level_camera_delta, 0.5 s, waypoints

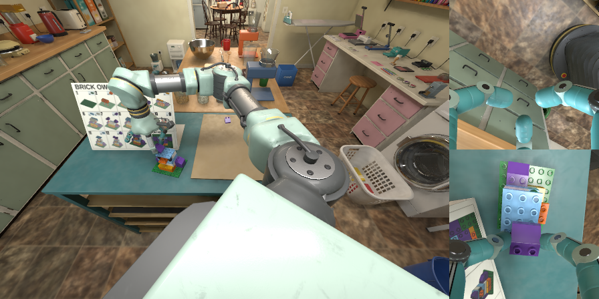R -269 442 387, -2 100 -5, -61 -5 -79, 89, tips 0 -23 146, 18 16 149, -95 55 129. L -521 338 -223, 0 100 0, 41 0 91, 27, tips 0 22 133, 18 -11 133, -18 -10 133. Base. Head -54 50. Camera 1431, 0 77 64, 100 0 0

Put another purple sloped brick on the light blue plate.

R499506499500500501485t500508497i495491497m498501498 L500500500500500500499t500500500i500501500m500500500 B500500500
